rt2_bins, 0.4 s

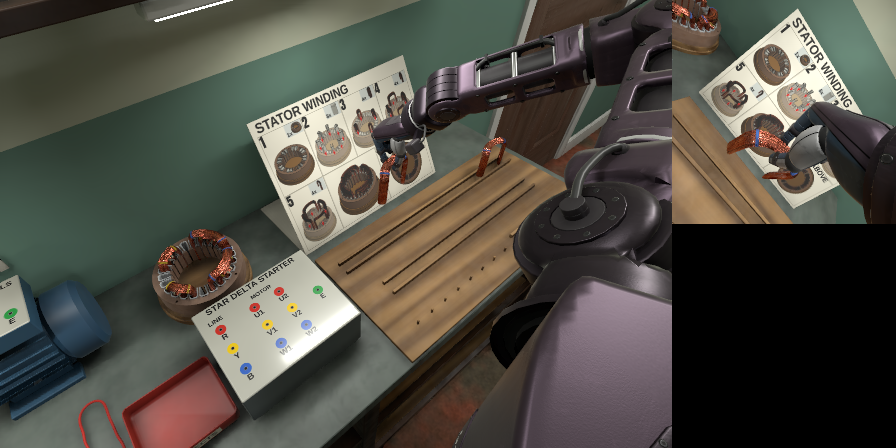R 342 -510 195, -3 -10 -99, 97 -23 0, 4, tips 12 25 105, 14 45 106, 6 37 58, -8 34 52, -18 34 47. Base. Camera 161 58 674, 32 -59 -74, -90 -43 -4

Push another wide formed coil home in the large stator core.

0 160 171 129 127 128 143 254 128 128 128 128 128 128 128 128 128 128 128 128 128 128 128 128 128 128
